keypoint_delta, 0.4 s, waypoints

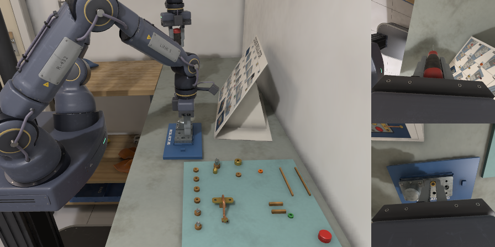R -10 456 808, 0 100 -1, -4 -1 -100, 12. L -43 249 1148, 1 100 0, 96 -1 26, 29. Base. Camera 1350, -2 47 88, 100 4 0

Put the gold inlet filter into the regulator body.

R500501500500500515499499485 L500500500473501493526501507 B500500500
